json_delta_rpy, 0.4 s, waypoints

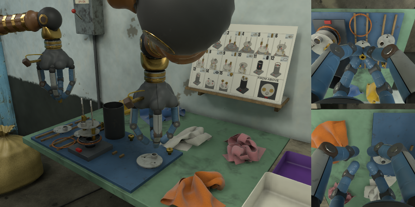R 510 -326 170, 0 0 -100, 71 71 0, 30, tips 0 -25 179, 24 0 179, -1 25 179, -25 0 179. L 497 136 220, 0 0 -100, -71 70 0, 10, tips 0 13 179, 15 1 178, 1 -16 179, -15 0 179. Base. Camera -64 -776 540, 74 58 -33, 61 -79 0

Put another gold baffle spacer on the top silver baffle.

{"right": {"position": {"x": -0.2, "y": -0.3, "z": -0.1}, "rotation": {"roll": 0.1, "pitch": 0.0, "yaw": 0.0}, "thumb": {"thumb_x": 0.0, "thumb_y": -0.1, "thumb_z": 0.0}, "index": {"index_x": 0.1, "index_y": 0.0, "index_z": 0.0}, "middle": {"middle_x": 0.0, "middle_y": 0.8, "middle_z": -0.3}, "ring": {"ring_x": -0.1, "ring_y": 0.0, "ring_z": 0.0}}, "left": {"position": {"x": 23.9, "y": -149.5, "z": 59.1}, "rotation": {"roll": -0.2, "pitch": -0.1, "yaw": 0.0}, "grip": 0.00, "thumb": {"thumb_x": 0.0, "thumb_y": -6.2, "thumb_z": -3.0}, "index": {"index_x": -7.8, "index_y": -0.3, "index_z": -4.4}, "middle": {"middle_x": -0.5, "middle_y": 10.4, "middle_z": -5.2}, "ring": {"ring_x": 11.3, "ring_y": 0.1, "ring_z": -6.0}}, "base": {"forward": -0.1, "left": 0.1, "turn_left": 0.0}}
